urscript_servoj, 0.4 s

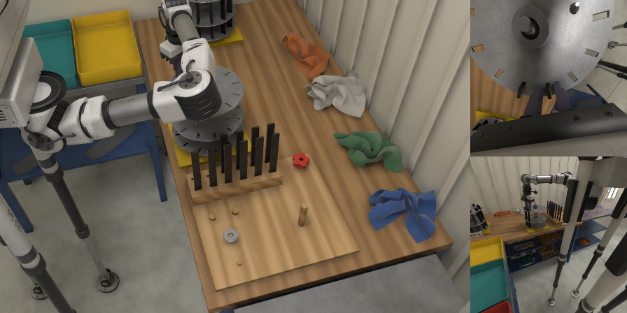R joints 11 105 -87 114 -75 86 151, 538 330 1027, 0 0 -100, -74 -68 -1, 23. Torso joints 686. Base. Camera 616 -812 1987, 4 64 -77, 100 -7 0
servoj([0.1834, 1.8369, -1.5182, 1.9899, -1.3107, 1.5071, 2.6315])
rq_move(201)
set_torso([0.686])
set_base([0.000, 0.000, 0.0000])

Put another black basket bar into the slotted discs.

servoj([0.2317, 1.8567, -1.4395, 2.0011, -1.2597, 1.5675, 2.5698])
set_base([0.000, 0.000, -0.0003])
